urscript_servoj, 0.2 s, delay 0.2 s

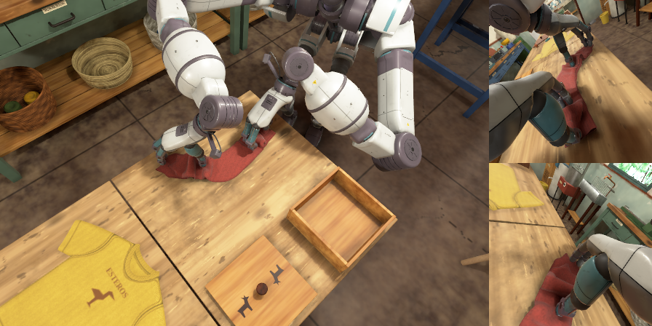R joints 149 30 -104 86 -108 106 -61, 900 -187 23, 1 -2 -100, 37 -93 2, 98, tips 21 -2 153, 30 117 155, 6 117 154. L joints 110 26 -53 123 46 -108 60, 704 -26 22, 2 0 -100, -98 21 -3, 59, tips 22 -18 153, 30 -98 154, 6 -98 154. Torso joints 155. Camera 1263 168 855, -46 -19 -87, -45 89 4
servoj([2.6052, 0.5202, -1.8165, 1.5062, -1.8876, 1.8459, -1.0591]) # right
rq_move(44) # right
set_thumb([0.021, -0.002, 0.153]) # right
set_index([0.030, 0.117, 0.155]) # right
set_middle([0.006, 0.117, 0.154]) # right
servoj([1.9252, 0.4461, -0.9304, 2.1474, 0.8053, -1.8885, 1.0465]) # left
rq_move(129) # left
set_thumb([0.022, -0.018, 0.153]) # left
set_index([0.030, -0.098, 0.154]) # left
set_middle([0.006, -0.098, 0.154]) # left
set_torso([0.155])

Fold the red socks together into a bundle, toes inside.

servoj([2.6182, 0.5165, -1.8116, 1.4986, -1.8839, 1.8586, -1.0707]) # right
rq_move(45) # right
set_thumb([0.022, -0.001, 0.153]) # right
servoj([1.9239, 0.4464, -0.9315, 2.1471, 0.8041, -1.8873, 1.0465]) # left
rq_move(130) # left
set_thumb([0.022, -0.018, 0.154]) # left
set_index([0.030, -0.098, 0.155]) # left
set_middle([0.007, -0.098, 0.155]) # left
